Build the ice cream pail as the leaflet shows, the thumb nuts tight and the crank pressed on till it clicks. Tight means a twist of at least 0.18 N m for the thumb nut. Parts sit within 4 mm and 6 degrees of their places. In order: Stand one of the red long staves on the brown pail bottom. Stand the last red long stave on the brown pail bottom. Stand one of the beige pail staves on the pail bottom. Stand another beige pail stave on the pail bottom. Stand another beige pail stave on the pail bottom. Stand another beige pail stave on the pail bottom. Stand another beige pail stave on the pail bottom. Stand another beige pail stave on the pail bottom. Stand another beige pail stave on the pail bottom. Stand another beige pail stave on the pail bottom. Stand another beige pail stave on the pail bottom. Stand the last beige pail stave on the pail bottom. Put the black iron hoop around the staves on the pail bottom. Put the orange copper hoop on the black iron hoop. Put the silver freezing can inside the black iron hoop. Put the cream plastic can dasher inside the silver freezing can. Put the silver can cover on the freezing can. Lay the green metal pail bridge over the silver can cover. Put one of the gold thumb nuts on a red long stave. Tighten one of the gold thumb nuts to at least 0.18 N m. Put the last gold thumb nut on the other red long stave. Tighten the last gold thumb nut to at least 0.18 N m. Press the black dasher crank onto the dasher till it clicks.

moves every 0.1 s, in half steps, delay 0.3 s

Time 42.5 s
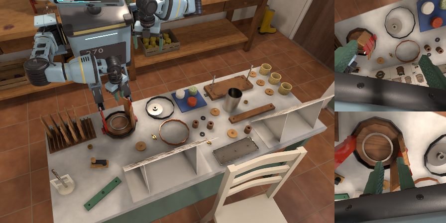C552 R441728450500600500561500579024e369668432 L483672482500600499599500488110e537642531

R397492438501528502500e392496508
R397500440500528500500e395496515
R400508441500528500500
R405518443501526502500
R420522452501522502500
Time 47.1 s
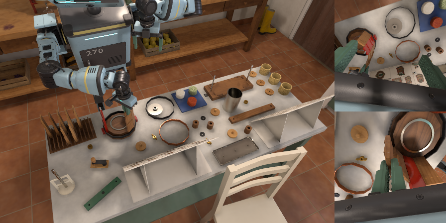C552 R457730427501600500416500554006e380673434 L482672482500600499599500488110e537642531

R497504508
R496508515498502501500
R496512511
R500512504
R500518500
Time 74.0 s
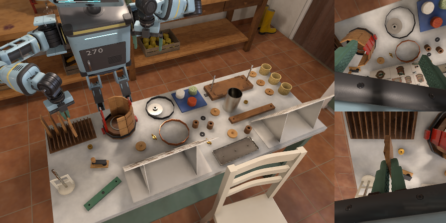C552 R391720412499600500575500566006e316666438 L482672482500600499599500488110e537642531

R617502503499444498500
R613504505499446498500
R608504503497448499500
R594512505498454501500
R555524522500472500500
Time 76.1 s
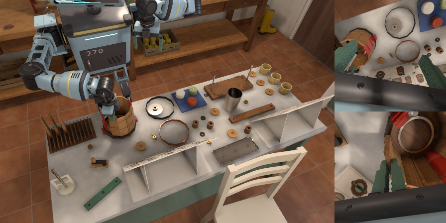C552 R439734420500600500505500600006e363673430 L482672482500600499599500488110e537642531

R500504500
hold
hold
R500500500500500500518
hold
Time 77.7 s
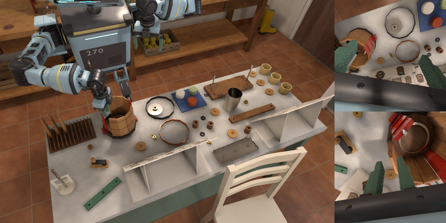C552 R430722422500600499518501598024e353666430 L483672482500600499599500488110e537642531

R389524520503548501500
R388524519501548502500
R387520517501548502500
R390518513500548500500
R394518512500546500500
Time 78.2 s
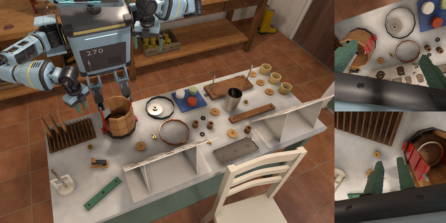C552 R400723426500600500559500581024e323666435 L483672482500600500599500488110e537642531

R407516508501538502500
R431510506501528502500
R460506504502518499500
R485502500
R497500499
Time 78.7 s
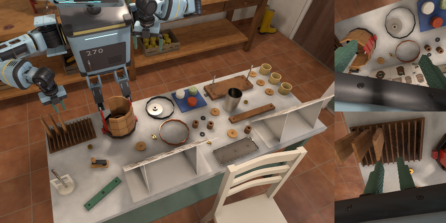C552 R371728429500600499587500550024e297672449 L482672482500600499599500488110e537642531

hold
hold
R501514502e504494498
R501528502e504500498
R501534502
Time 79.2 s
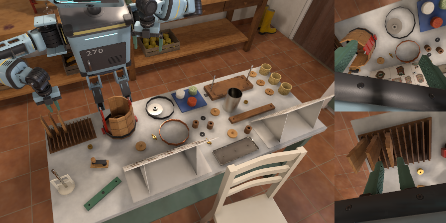C552 R366729430500600500590500543024e292673453 L483672482500600500599500488110e537642531

R501534502
R498528501
R500518500498500501476
R500510500
hold
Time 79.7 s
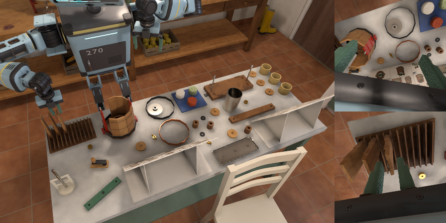C552 R366736430500600500590500543024e293674453 L482672482500600500599500488110e537642531

hold
R500494500
R497472499
R500444500
R517420508500510500500
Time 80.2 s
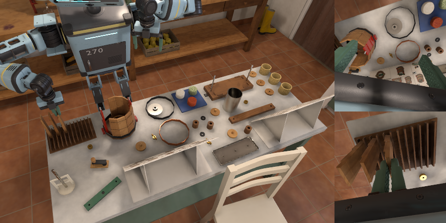C552 R366738430500600500590500543006e293675453 L483672482500600500599500488110e537642531

R537414521500522500500
R570442535501538502500e555462456
R599480546503554501500e581464440
R613500549502560499500e599472437
R615502548499562498500e609472444
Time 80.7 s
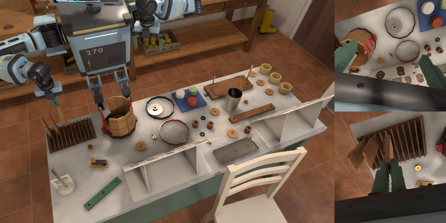C552 R371721433500600499595500532006e295670451 L482672482500600499599500488110e537642531

R612504551499564498500e616474451
R611500554499564498500e623476461
R607502556502562499500e621480471
R597506547501556497500e611482484
R571520517499534498500
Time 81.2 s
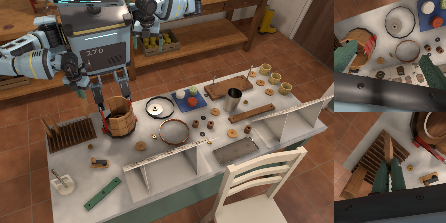C552 R401721446499600500597501476006e322662436 L482672482500600500599500488110e537642531

R547530488499512498500
R524540481
R508542488
R500528496
hold
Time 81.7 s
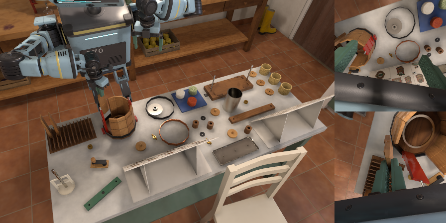C552 R421725452499600500584501446006e347660431 L483672482500600500599500488110e537642531

hold
hold
R507506497
R515510494
R511514495
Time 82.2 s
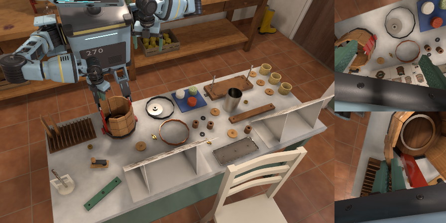C552 R422730451500600500584500446006e348663430 L482672482500600499599500488110e537642531

R504516498
R500518500
R500520500
R502522499
R502522499
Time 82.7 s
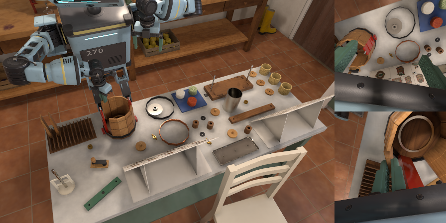C552 R423733450500600500584500446006e350665430 L483672482500600500599500488110e537642531

R502514499
R500506500
hold
hold
R500500500
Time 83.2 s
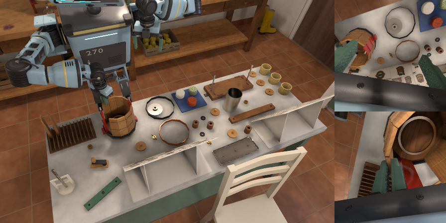C552 R424737450500600500584500446006e351668430 L482672482500600499599500488110e537642531

hold
hold
hold
R500500500500500500518
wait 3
R497492499
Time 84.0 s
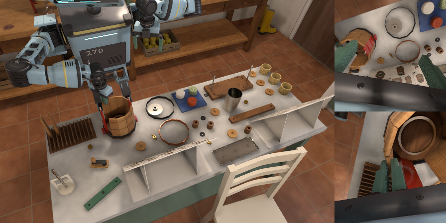C552 R424737450500600500584500446009e351668430 L482672482500600499599500488110e537642531

R489468496500496500500
R469454489500488500500
R433466477500472500500
R402484466502458499500
R391492460502452499500e380506524
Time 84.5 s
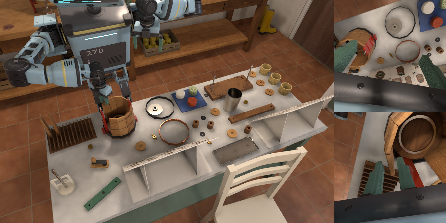C552 R423734450500600500585500447024e349666430 L483672482500600500599500488110e537642531

R388494459501452502500e384506534
R388496458499452503500e386506544
R388498458498450501500
R385496457500450500500
R386496458501452502500
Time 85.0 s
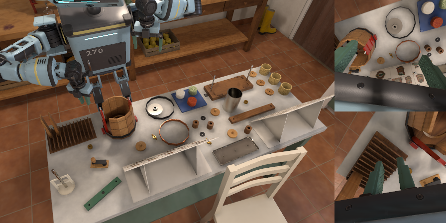C552 R399729441500600500598500481024e322666435 L482672482500600499599500488110e537642531

R391496460501452502500
R406498465498456501500
R428500475498466501500
R453500483501478502500
R479500492501490502500
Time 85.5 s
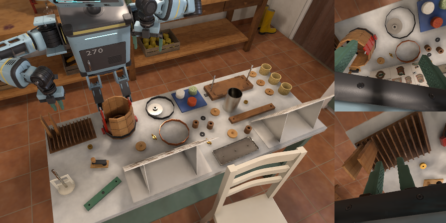C552 R368728430500600500597500526024e294671452 L482672482500600500599500488110e537642531

hold
hold
hold
R502516499
R501532497
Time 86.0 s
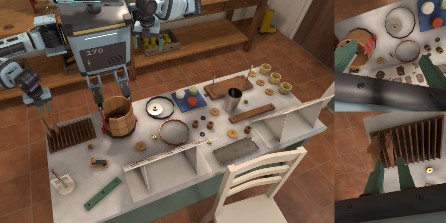C552 R357728426500600500590500543024e287673459 L483672482500600500599500488110e537642531

R501540497
R502538499
R501530502
R501520502500500500476
hold
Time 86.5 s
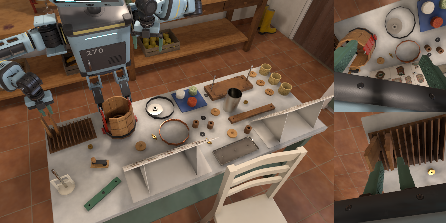C552 R357733426500600500590500543024e288675459 L482672482500600499599500488110e537642531

hold
R500500500
R500496500
R501472502e500486500
R505444502
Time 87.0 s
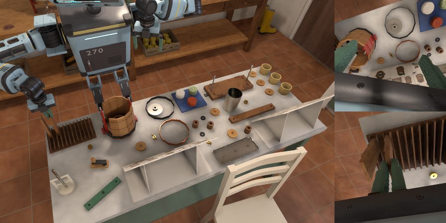C552 R357738426500600500590500543006e288676458 L482672482500600499599500488110e537642531

R520418500500496500500
R542410497500490500500
R575440491500484500500
R603476485500476500500
R616496482500472500500e596474430
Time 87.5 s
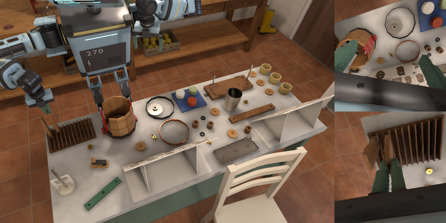C552 R359727426500600500590500544006e289672457 L482672482500600499599500488110e537642531

R619500483500472500500e607474436
R618504481500472500500
R618508481499472498500
R618506481499472498500
R617506484499472498500e612498471
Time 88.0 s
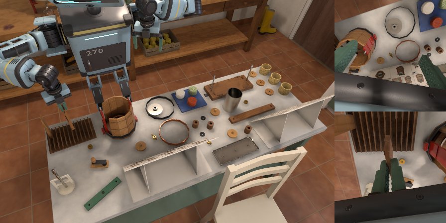C552 R385719422499600500579501562006e311664441 L483672482500600499599500488110e537642531

R618506481499472498500e616496480
R611510484497474499500
R579522507497484499500
R543534527
R513542525
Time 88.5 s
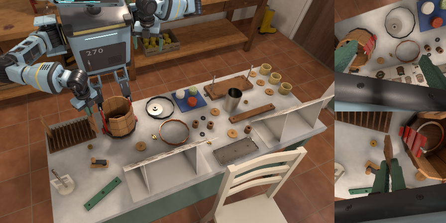C552 R417721417500600501560500580006e342663431 L482672482500600500599500488110e537642531

R501542513500500500500
R497528503
R500510500
hold
hold
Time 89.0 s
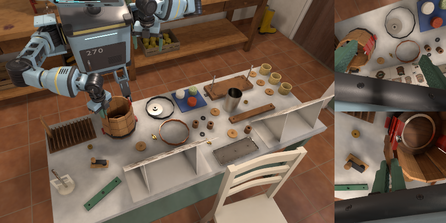C552 R429729421500600499554501584006e353668430 L482672482500600500599500488110e537642531

R504504509
R509508516
R507512512
R502514505
R499520503
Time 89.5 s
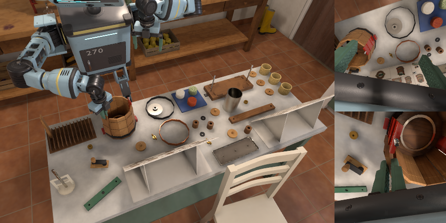C552 R429731422500600500554501584006e353669430 L482672482500600499599500488110e537642531

R498522501e502504499
R498522501
R500518500
R500512500
hold
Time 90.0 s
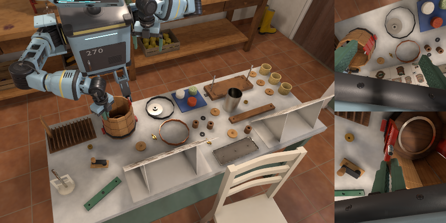C552 R430736424499600500554501584006e354671430 L482672482500600500599500488110e537642531

hold
hold
R500500500
hold
hold
hold
